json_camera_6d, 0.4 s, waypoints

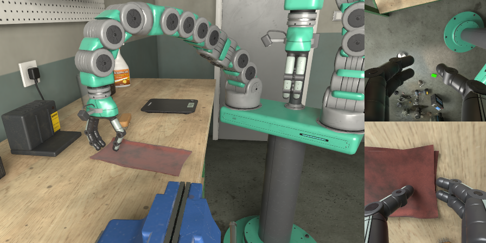R -218 69 777, 4 93 36, -94 -9 34, 35, tips 0 -27 145, 12 25 146, -12 25 146. L 270 -78 657, 1 93 36, 39 -34 86, 35, tips 0 26 146, 12 -25 147, -12 -25 147. Camera 359, -2 -93 -36
{"right": {"position": [-0.218, 0.069, 0.777], "rotation": [-0.350, 0.350, -0.869, -0.936, -0.095, 0.338], "gripper": 0.035, "thumb": [0.000, -0.027, 0.145], "index": [0.012, 0.025, 0.146], "middle": [-0.012, 0.025, 0.146]}, "left": {"position": [0.270, -0.078, 0.657], "rotation": [-0.923, -0.126, 0.364, 0.385, -0.336, 0.859], "gripper": 0.035, "thumb": [0.000, 0.026, 0.146], "index": [0.012, -0.025, 0.147], "middle": [-0.012, -0.025, 0.147]}}

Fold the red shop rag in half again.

{"right": {"position": [-0.218, 0.073, 0.779], "rotation": [-0.350, 0.350, -0.869, -0.936, -0.094, 0.339], "gripper": 0.030, "thumb": [0.000, -0.023, 0.146], "index": [0.012, 0.021, 0.147], "middle": [-0.012, 0.021, 0.147]}, "left": {"position": [0.270, -0.078, 0.657], "rotation": [-0.923, -0.125, 0.364, 0.385, -0.337, 0.859], "gripper": 0.035, "thumb": [0.000, 0.027, 0.146], "index": [0.012, -0.025, 0.147], "middle": [-0.012, -0.025, 0.147]}}
